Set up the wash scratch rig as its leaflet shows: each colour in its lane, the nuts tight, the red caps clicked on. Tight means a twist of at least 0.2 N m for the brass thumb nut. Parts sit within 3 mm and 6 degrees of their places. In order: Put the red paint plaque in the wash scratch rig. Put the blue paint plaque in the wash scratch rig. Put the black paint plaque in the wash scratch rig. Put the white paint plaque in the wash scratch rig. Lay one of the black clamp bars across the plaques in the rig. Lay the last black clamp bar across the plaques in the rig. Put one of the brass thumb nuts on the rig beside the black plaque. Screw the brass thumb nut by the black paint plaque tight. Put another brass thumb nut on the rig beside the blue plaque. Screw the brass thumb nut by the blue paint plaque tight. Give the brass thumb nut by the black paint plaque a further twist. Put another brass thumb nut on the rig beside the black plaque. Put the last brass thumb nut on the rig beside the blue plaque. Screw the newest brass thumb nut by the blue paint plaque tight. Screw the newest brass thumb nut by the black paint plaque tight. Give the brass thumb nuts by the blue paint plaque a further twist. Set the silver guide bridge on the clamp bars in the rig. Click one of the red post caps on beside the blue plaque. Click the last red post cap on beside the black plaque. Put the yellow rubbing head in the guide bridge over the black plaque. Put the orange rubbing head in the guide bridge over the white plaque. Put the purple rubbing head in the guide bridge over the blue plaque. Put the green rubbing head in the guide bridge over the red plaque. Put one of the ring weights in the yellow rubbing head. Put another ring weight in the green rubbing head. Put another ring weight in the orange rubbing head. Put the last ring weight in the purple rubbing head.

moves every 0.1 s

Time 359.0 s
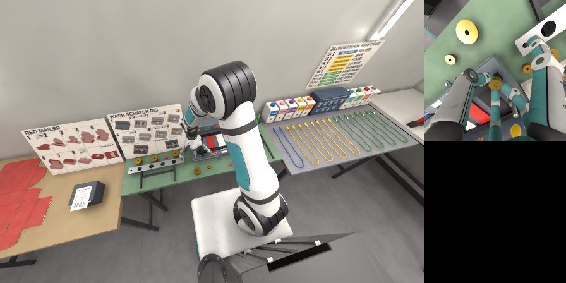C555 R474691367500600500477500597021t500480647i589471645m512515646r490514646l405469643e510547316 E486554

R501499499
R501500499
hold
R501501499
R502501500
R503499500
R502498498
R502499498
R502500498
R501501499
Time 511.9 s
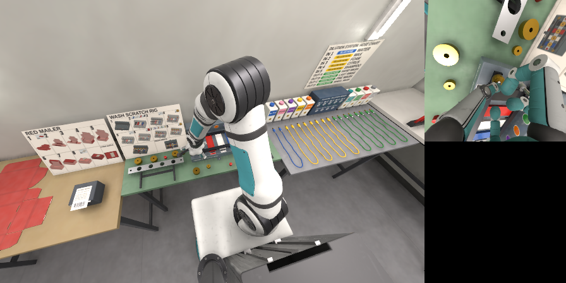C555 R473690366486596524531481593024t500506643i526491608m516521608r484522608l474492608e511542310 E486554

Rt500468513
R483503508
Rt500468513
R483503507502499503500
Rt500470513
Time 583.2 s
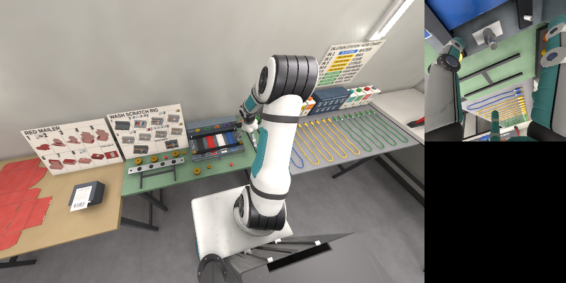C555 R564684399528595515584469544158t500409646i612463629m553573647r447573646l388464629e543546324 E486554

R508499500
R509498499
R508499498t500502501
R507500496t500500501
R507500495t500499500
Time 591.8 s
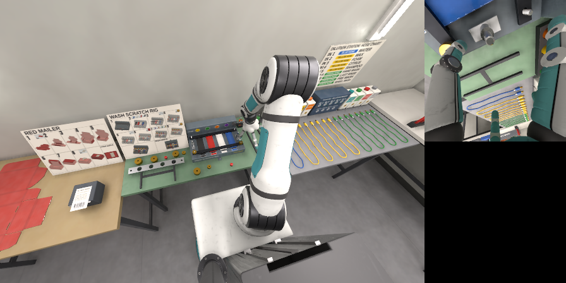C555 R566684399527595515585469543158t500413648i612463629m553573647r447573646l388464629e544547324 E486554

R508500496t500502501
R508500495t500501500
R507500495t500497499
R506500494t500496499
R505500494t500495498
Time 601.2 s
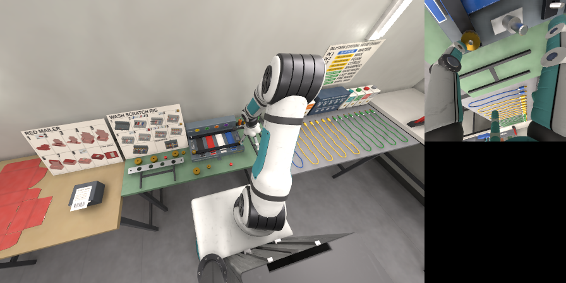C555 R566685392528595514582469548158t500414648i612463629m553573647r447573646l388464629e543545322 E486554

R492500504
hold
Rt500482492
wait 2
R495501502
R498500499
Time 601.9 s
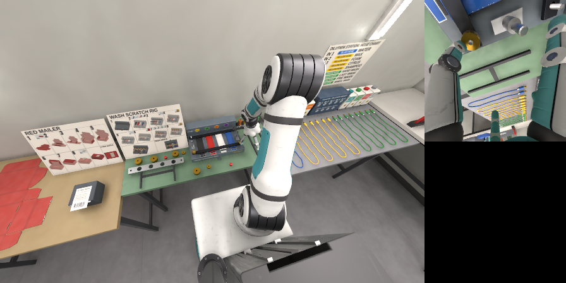C555 R566685392528595515582468548158t500414647i612463629m553573647r447573646l388464629e543545322 E486554

R502499496
R505498494
R507497493t500500501
R507498494t500510505
R505499496t500512506
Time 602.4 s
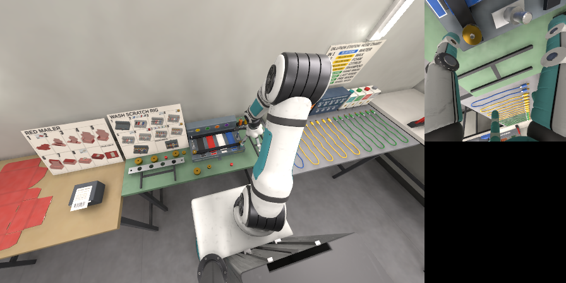C555 R570684389528595515584468545158t500404644i612463629m553573647r447573646l388464629e545543319 E486554

hold
hold
hold
R495494497
R489488495
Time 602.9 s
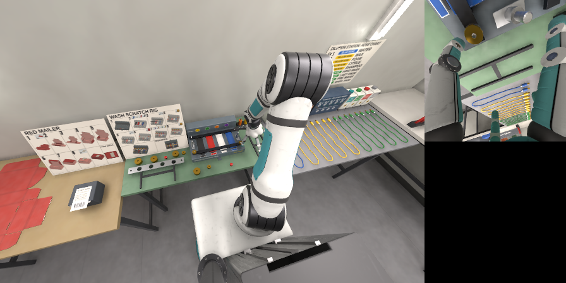C555 R568683389528595515584468544158t500409646i612463629m553573647r447573646l388464629e545543318 E486554

R479485494
R470486492
R461491490
R456496489
R455499487
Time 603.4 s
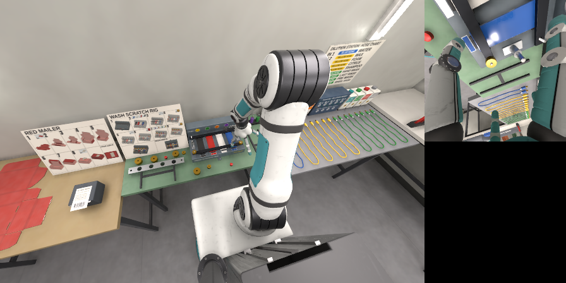C555 R549678384528595515584468544158t500409646i612463629m553573647r447573646l388464629e538539312 E486554

R456500487
R455500488
R454500489
R455500490
R457499489
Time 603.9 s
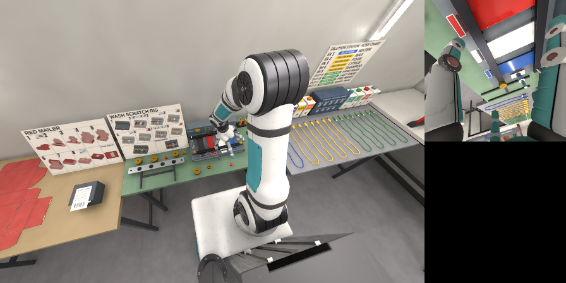C555 R524678378529595515584468544158t500409646i612463629m553573647r447573646l388464629e528539309 E486554

R456499489
R455499488
R455501487
R457503487
R466509491
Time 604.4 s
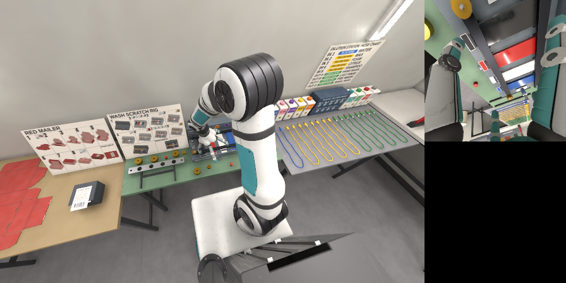C555 R502679372529595515584468544158t500409646i612463629m553573647r447573646l388464629e518540308 E486554

R477514496
R487514497
R492509498
R497504499
hold
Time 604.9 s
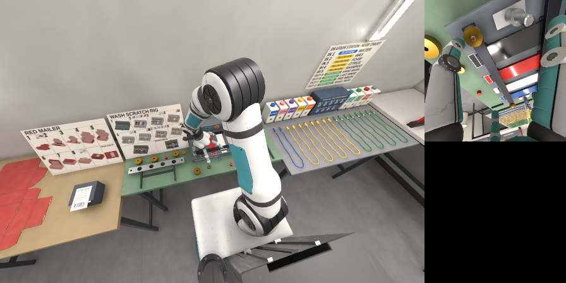C555 R494685371528595515584468544158t500409646i612463629m553573647r447573646l388464629e512544312 E486554

hold
hold
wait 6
R500498501
R498498504499499500500
R497498505
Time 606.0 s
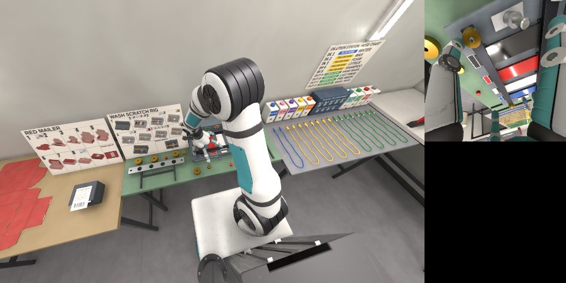C555 R493685372528595514583468545158t500409646i612463629m553573647r447573646l388464629e512544312 E486554

R497498504
R496498503t500501500
R495498503
R493498504
R492499505
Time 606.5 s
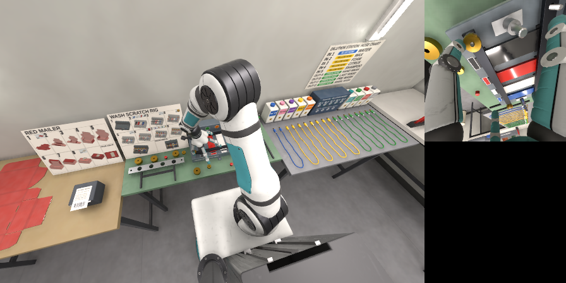C555 R491684373529595514582468547158t500412647i612463629m553573647r447573646l388464629e511545313 E486554

R493499506t500498500
R495498507t500499500
R497498507
R498499506
R500499506t500505502
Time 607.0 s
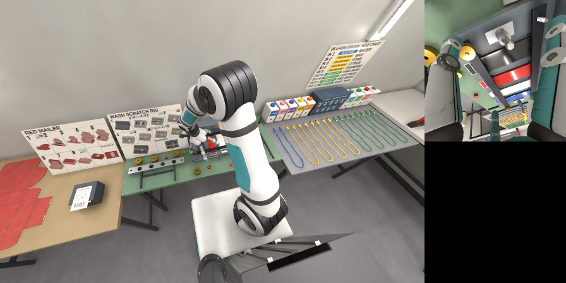C555 R488684376528595514583469546158t500406645i612463629m553573647r447573646l388464629e510546314 E486554

R501498505
R502498505t500506503
R503499506t500508503
R505500505t500508503
R506500505t500509503
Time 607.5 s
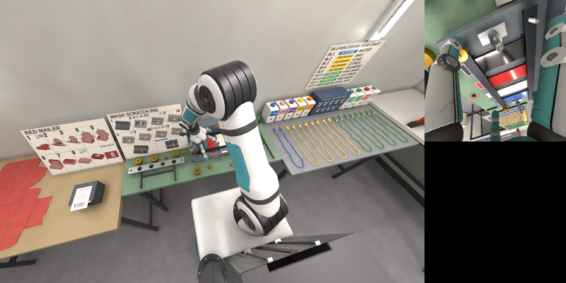C555 R489684378527595514584469545158t500405645i612463629m553573647r447573646l388464629e510547315 E486554

R507499505t500510503
R508499504t500511504
R509499502t500510504
R509499500t500510504
R509499499t500507502
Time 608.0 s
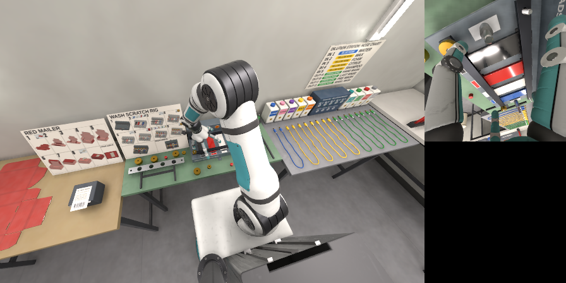C555 R491684381527595514584469544158t500415649i612463629m553573647r447573646l388464629e511547316 E486554

R508499498t500503500
R508500496t500501500
R507500497t500496499
R506500497t500493498
R506500496t500493498
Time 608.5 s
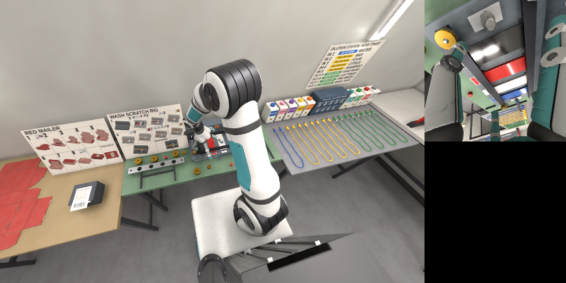C555 R494684380528595514584469545158t500415648i612463629m553573647r447573646l388464629e512546316 E486554

R505499494t500493498
R505499493t500493497
R503499492t500493497
R501499492t500493497
R500499492t500492497
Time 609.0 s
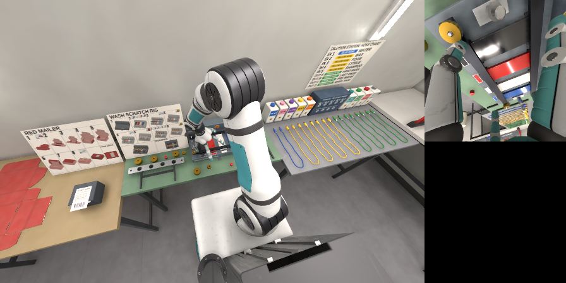C555 R496684377528595515584468545158t500414648i612463629m553573647r447573646l388464629e513545314 E486554

R499500492t500490496
R498499493t500489496
R497499493t500487495
R495498494t500487495
R493499494t500486494
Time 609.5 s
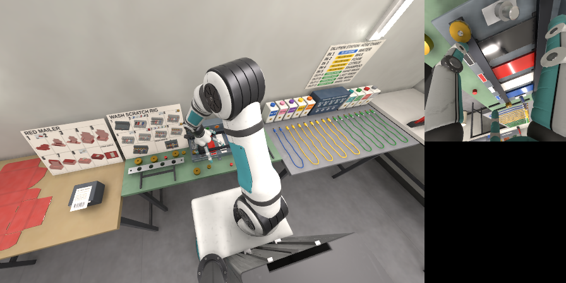C555 R495684374529595515583468545158t500416649i612463629m553573647r447573646l388464629e512544313 E486554

R493499494t500484493
R493499495
R493499498t500483493
hold
Rt500505503
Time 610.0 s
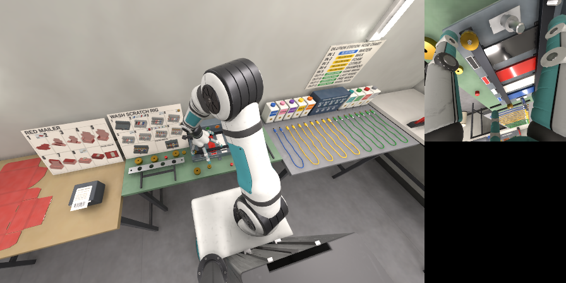C555 R493684373528595514583468546158t500398641i612463629m553573647r447573646l388464629e512544312 E486554

Rt500511505
hold
Rt500508503
R500499500t500507502
R498499501t500507502
R496499501t500507502
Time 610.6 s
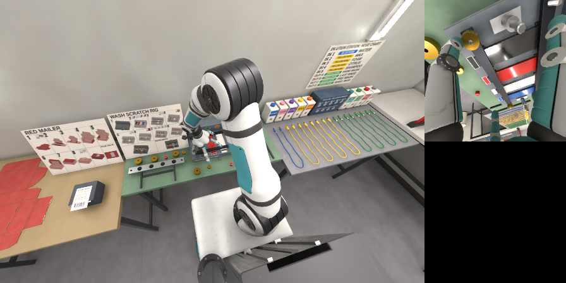C555 R492684373528595514583469546158t500408646i612463629m553573647r447573646l388464629e512544313 E486554

R495498502t500506502
R495498504t500505502
R494498505
R494498507
R494499509t500502501
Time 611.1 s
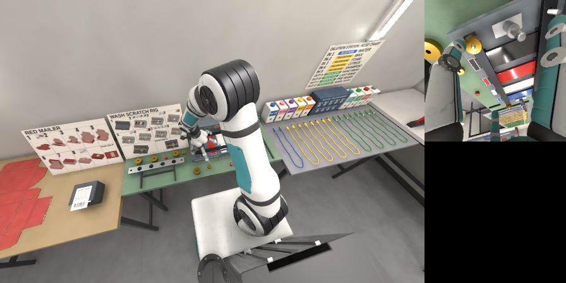C555 R490684373529595514582468548158t500412647i612463629m553573647r447573646l388464629e510545314 E486554

R494498511t500501501
R495498512
R497498511
R502499508
R504499506t500508503
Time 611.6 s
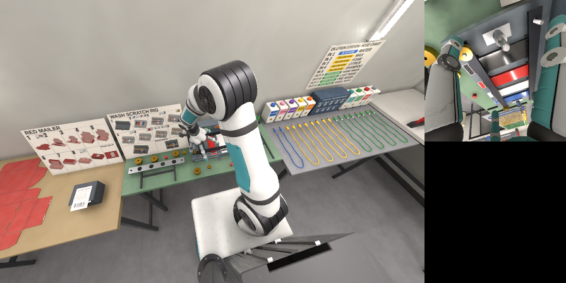C555 R488684377528595514583469547158t500406645i612463629m553573647r447573646l388464629e510546315 E486554

R505500505t500509503
R506500504t500510503
R506499503
R508499503t500512504
R510500502t500512504
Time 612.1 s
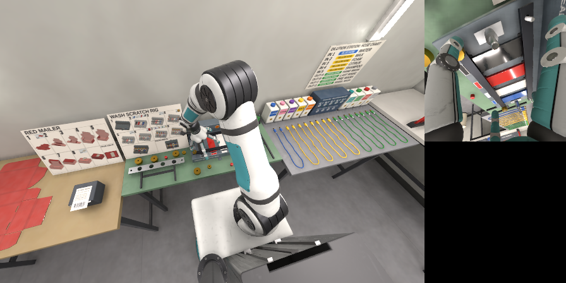C555 R490684380527595514584469545158t500407645i612463629m553573647r447573646l388464629e511547316 E486554

R511500500t500512504
R511500499
R511501497t500511504
R509500496t500503502
R506499497t500495499
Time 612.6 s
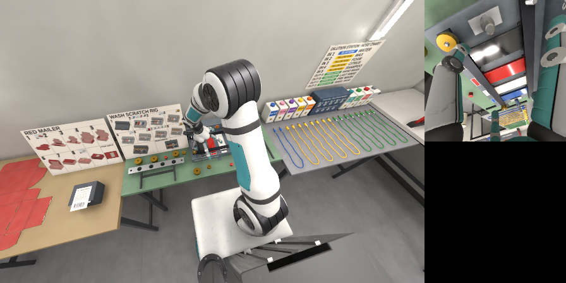C555 R494684380528595514584469545158t500419650i612463629m553573647r447573646l388464629e512546316 E486554

R505499497t500492497
R505500496t500493497
R505499494t500493497
R504499493t500493498
R502500493t500493497
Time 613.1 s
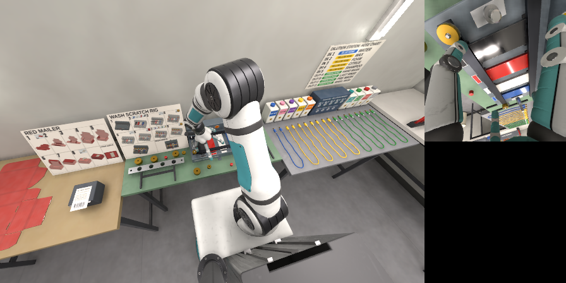C555 R496684378528595515584468545158t500414648i612463629m553573647r447573646l388464629e513545315 E486554

R501500493t500492497
R500500492
R499500492t500490496
R498499492t500489496
R496499492t500487495
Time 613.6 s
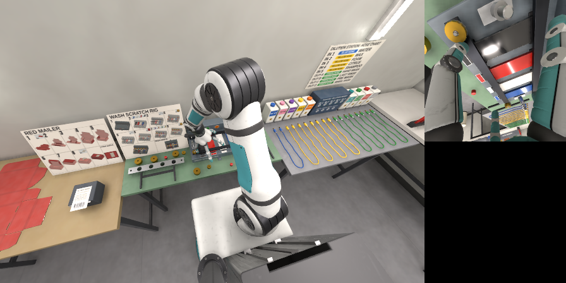C555 R496684375529595515583468545158t500415648i612463629m553573647r447573646l388464629e513545313 E486554

R495498494t500487495
R494498496t500486494
R492499498t500487494
R493499499t500488495
Rt500486494
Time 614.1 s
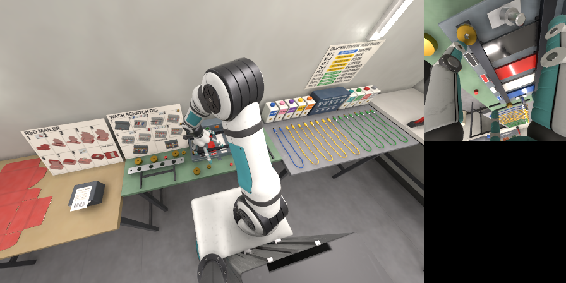C555 R494684373529595514583468546158t500414648i612463629m553573647r447573646l388464629e512544313 E486554

Rt500485494
Rt500484493
Rt500483492
Rt500483492
R495500500t500482492
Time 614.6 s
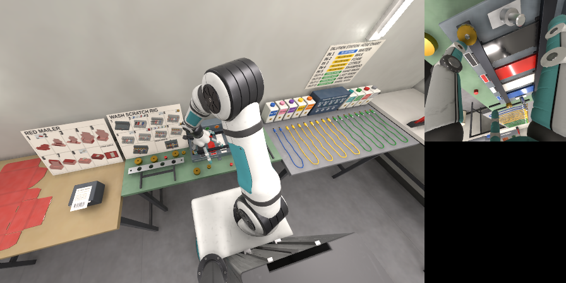C555 R494684373529595514582468547158t500413648i612463629m553573647r447573646l388464629e512544313 E486554

Rt500482492
R495501501t500482491
hold
Rt500507503
Rt500513507
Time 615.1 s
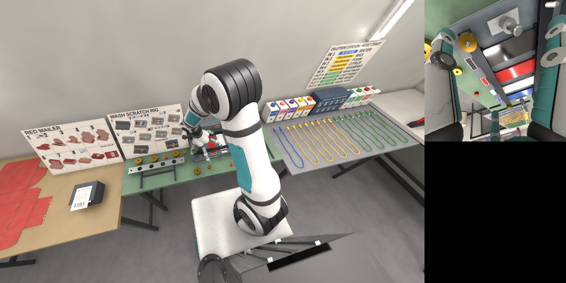C555 R493685373528595514583468546158t500395639i612463629m553573647r447573646l388464629e512545313 E486554

Rt500513507
Rt500510505
Rt500511505
R501500501t500512505
Rt500513505
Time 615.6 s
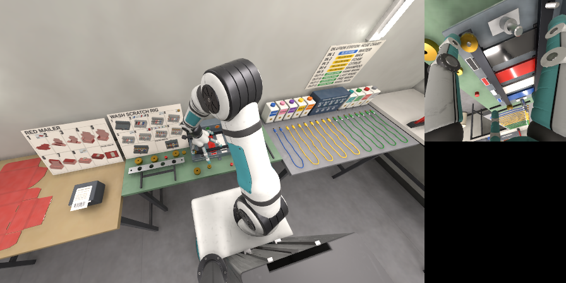C555 R492685373528595514583469546158t500403644i612463629m553573647r447573646l388464629e512545313 E486554

R501500501t500514505
R501500501t500515505
Rt500515505
Rt500515505
Rt500515505
Rt500516505
Rt500517505
R502499502
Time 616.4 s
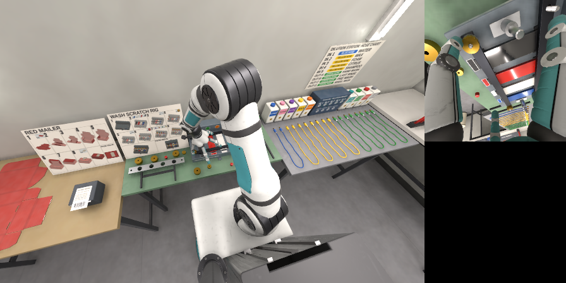C555 R492685373527595514583470547158t500407645i612463629m553573647r447573646l388464629e512545313 E486554

Rt500517505
R502500503t500517505
R502500503t500518505
hold
Rt500518505
hold
R503499503t500518505
hold
R502499503
R501499503t500519506
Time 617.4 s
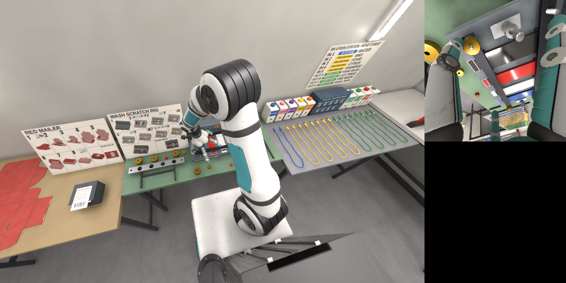C555 R491685373527595514583470547158t500409646i612463629m553573647r447573646l388464629e511545314 E486554

R501499504
hold
Rt500518505
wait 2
R501499505
R501499506
R500498506
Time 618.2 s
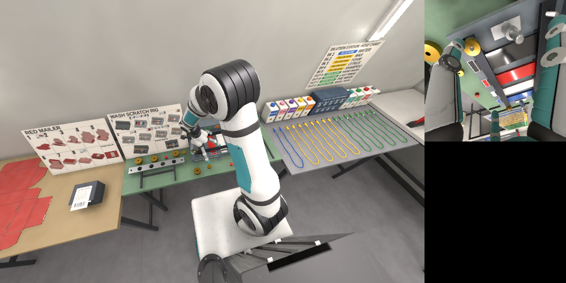C555 R490685374527595513582470548158t500410647i612463629m553573647r447573646l388464629e511545314 E486554

R500497507
hold
hold
R500498507t500517504
hold
R500498508
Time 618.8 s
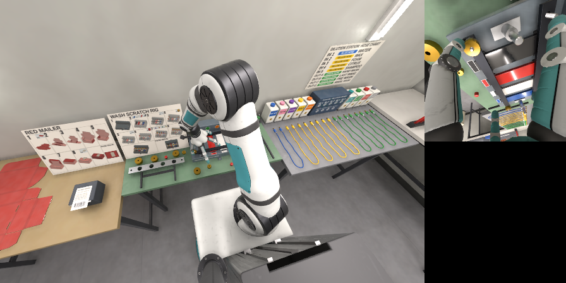C555 R490685374528595513582469549158t500410647i612463629m553573647r447573646l388464629e511546314 E486554

R500498509
hold
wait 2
R499498508
R498498508t500518505
R498498508
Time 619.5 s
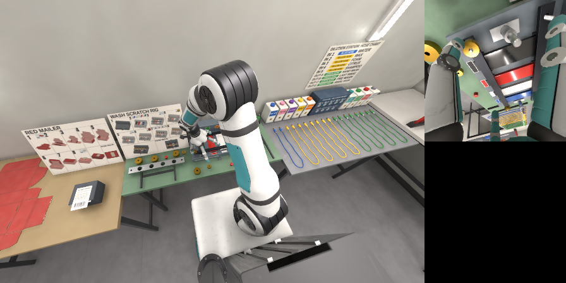C555 R489685375528595513581469549158t500410646i612463629m553573647r447573646l388464629e510546315 E486554

R498498508
R498498508
hold
hold
R499498509t500517505
R498498511
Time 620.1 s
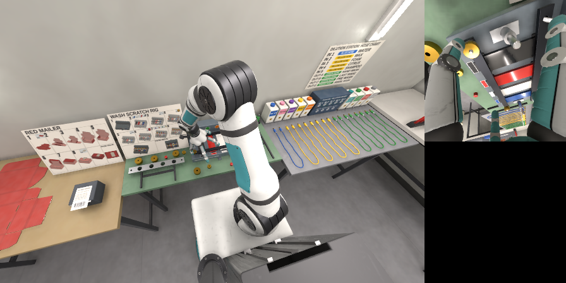C555 R489685375528595513581469550158t500410646i612463629m553573647r447573646l388464629e510546315 E486554

R498498511
R501499508
hold
hold
hold
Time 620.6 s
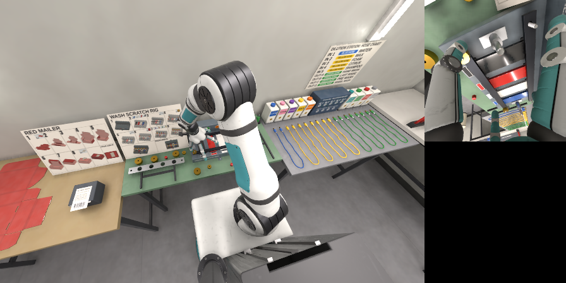C555 R487684378527595514584470546158t500414648i612463629m553573647r447573646l388464629e510547315 E486554

Rt500512503
Rt500511503
R505500499t500510503
R506500500t500509503
R507500500t500508503
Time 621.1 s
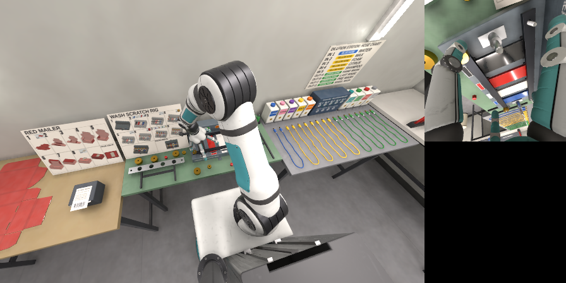C555 R488684378527595514584469544158t500412648i612463629m553573647r447573646l388464629e510547315 E486554

R507500500t500508503
Rt500508502
hold
hold
R501499501t500509503
R498497503
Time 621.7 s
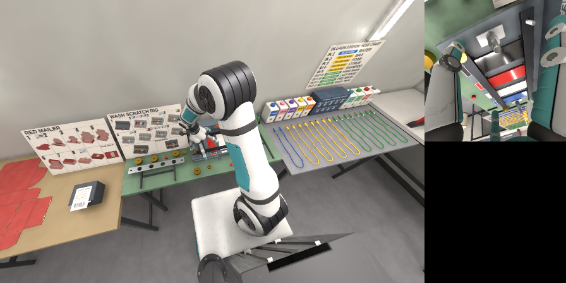C555 R488684379527595514584469545158t500413648i612463629m553573647r447573646l388464629e510547315 E486554

R497491503t500507502
R498484502t500503501
R497480499500499501500t500496499
R498482497499498501500t500493498
R499489497t500493498
